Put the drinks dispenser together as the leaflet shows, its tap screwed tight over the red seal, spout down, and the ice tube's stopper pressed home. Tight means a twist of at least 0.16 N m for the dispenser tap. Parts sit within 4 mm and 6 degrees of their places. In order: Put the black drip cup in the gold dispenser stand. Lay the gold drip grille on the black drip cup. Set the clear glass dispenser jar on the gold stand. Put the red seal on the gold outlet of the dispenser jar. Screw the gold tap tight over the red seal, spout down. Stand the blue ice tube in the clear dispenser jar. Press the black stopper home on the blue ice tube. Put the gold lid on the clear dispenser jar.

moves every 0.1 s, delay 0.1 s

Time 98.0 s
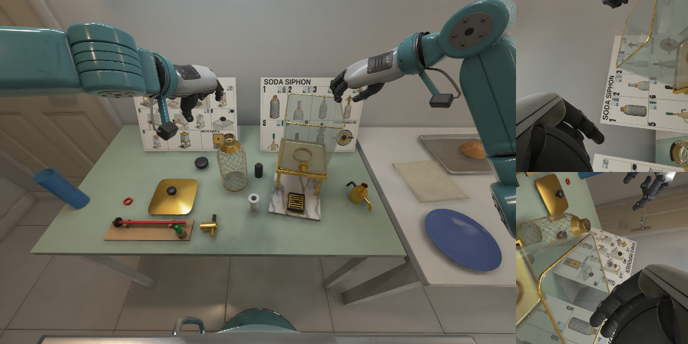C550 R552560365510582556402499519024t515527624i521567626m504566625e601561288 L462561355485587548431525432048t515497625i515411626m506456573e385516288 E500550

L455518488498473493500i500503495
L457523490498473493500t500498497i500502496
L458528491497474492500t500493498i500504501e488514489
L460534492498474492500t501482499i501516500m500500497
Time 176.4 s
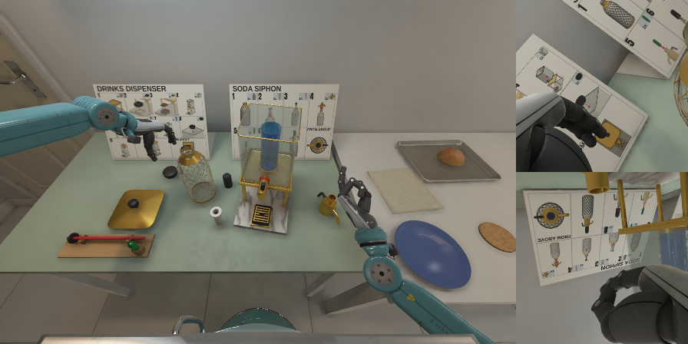C550 R565594330544445571430528565000t533578594i529610621m505540564e600596222 L414613375500600499462499407075t515498625i521408626m504408625e382542289 E500550

L476536512501493501500
L482526509501495500500
L490514505
hold
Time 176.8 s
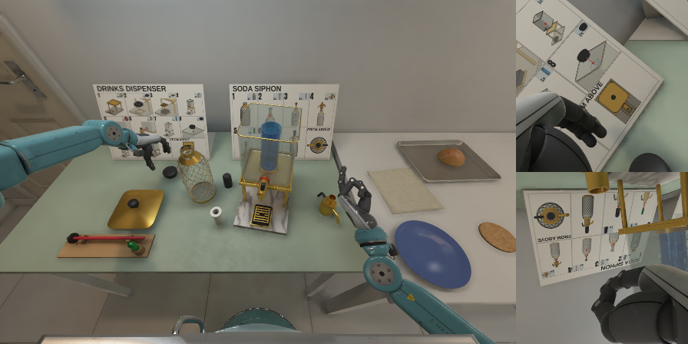C550 R565594330544445571430528565000t533578594i529610621m505540564e600596222 L404629380500600500472500404075t515498625i521408626m504408625e388553292 E500550

L501500501
hold
L501501500
L504507499
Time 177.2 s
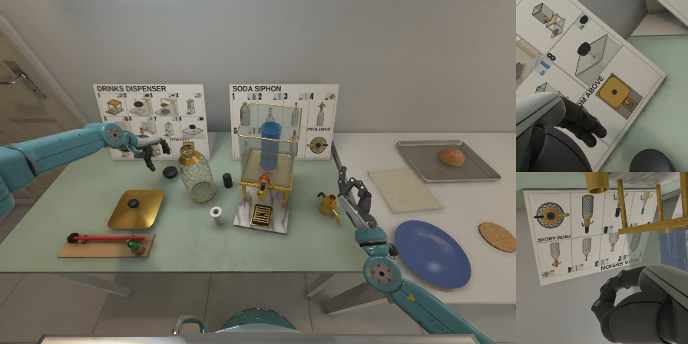C550 R565594330544445571430528565000t533578594i529610621m505540564e600596222 L403630381500600500473500404075t515498625i521408626m504408625e388554292 E500550

L507514498
L509521497e507507504
L509525497500499501500
L507523498
